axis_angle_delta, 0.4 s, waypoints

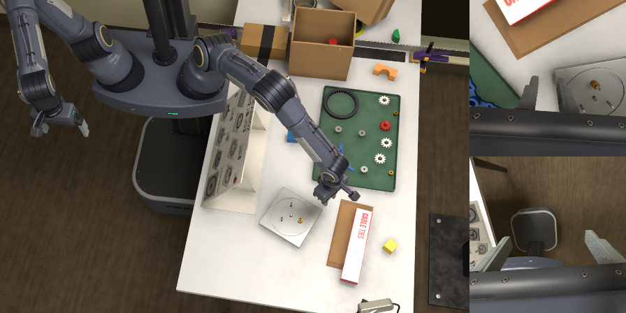R 409 -176 439, 0 0 -100, 0 -100 0, 110. L 392 610 95, 4 4 -100, 75 -66 0, 27. Base. Camera 1100 454 1792, -44 -9 -90, -13 99 -4

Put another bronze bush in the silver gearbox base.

right position: 0.0 0.0 0.0; rotation: 0.37 -0.92 -0.10 0.1
left position: -8.8 12.2 -0.1; rotation: 0.19 -0.12 0.97 24.8
